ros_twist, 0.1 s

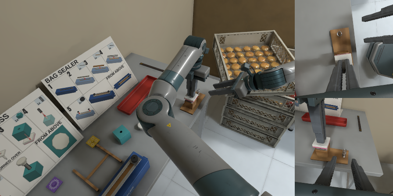R 641 -131 87, 73 32 -60, 41 -91 0, 43. L 678 -22 96, 0 0 -100, -91 -41 0, 9. Camera 180 427 782, 63 -28 -72, -51 -85 -11

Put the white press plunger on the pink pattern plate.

right_twist: {linear: {x: 0.000, y: 0.000, z: 0.000}, angular: {x: 0.00, y: 0.00, z: 0.00}}
right_gripper: {position: 0.043}
left_twist: {linear: {x: -0.001, y: -0.001, z: -0.030}, angular: {x: 0.00, y: 0.00, z: 0.00}}
left_gripper: {position: 0.000}
